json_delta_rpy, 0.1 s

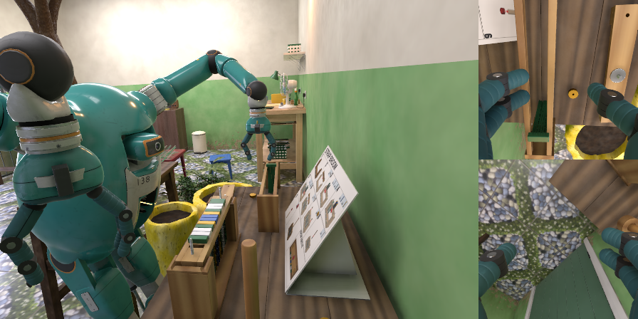R 310 -462 293, 0 0 -100, 68 74 0, 84, tips 0 -51 145, 12 50 147, -12 50 147. L 444 265 225, 1 -1 -100, -100 -5 -1, 57, tips 0 38 145, 12 -36 146, -12 -37 146. Base. Camera 589 -726 504, -21 94 -28, 98 20 -6

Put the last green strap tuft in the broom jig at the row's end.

{"right": {"grip": 0.67}, "left": {"position": {"x": 3.8, "y": 21.9, "z": -1.4}}}
